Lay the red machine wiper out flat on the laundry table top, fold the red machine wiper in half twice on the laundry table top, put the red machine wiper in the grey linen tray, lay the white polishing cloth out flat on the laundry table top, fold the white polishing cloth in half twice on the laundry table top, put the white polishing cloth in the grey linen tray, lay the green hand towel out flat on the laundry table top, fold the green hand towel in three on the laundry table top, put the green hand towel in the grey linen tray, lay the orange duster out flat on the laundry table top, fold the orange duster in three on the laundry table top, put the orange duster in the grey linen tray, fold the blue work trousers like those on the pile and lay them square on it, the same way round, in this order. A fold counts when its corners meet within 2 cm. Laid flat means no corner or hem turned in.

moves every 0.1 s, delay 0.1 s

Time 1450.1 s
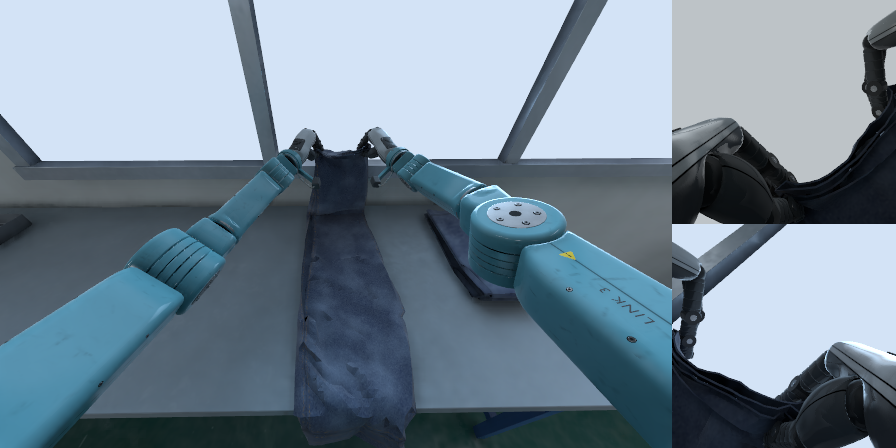C540 R520566419460554574481416551000t512537625i522550626m504552626e557551302 L486566417531554578487584447000t513461624i522449626m503452624e445563300 E500540

L499498499500501500500
hold
hold
hold
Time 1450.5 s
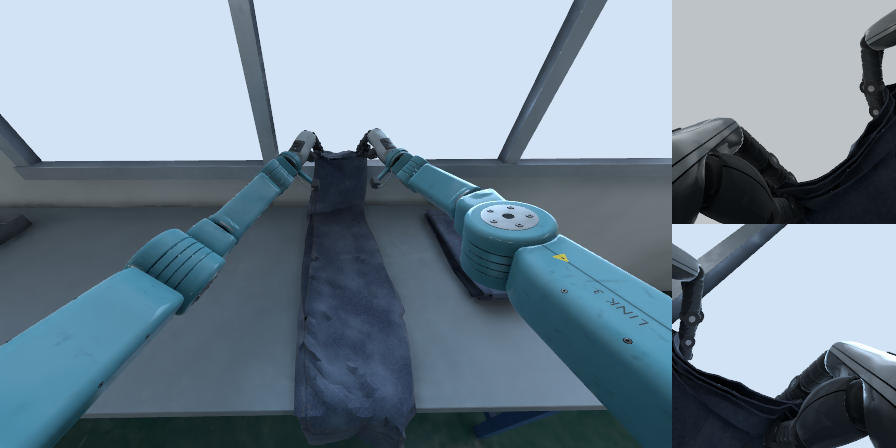C540 R519567419460554574481416551000t512538626i522551626m504552626e555552302 L486567417531554578486584447000t513461624i522449626m503452624e444562300 E500540

hold
hold
hold
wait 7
R502507496 L501500494
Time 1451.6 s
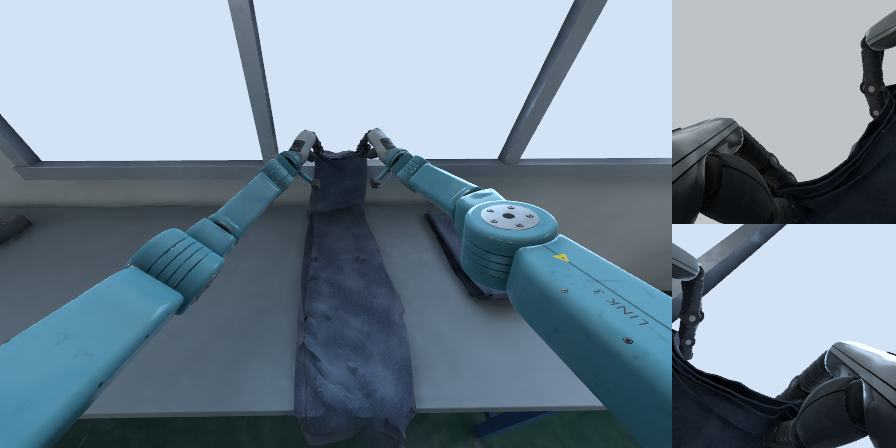C540 R519567419460554574481416551000t512538626i522551626m504552626e555552302 L486567417531554578486584447000t513461624i522449626m503452624e444562300 E500540

R502506490e549502499 L502501488500499500500
R503500485t505522492i498486494m501492496e551507496 L503502485
R501500483499499500500t505525491i498484494m501491496e538516493 L503502485
R502500483500498499500t506528489i498483492m501490495e527522491 L501502484500499500500
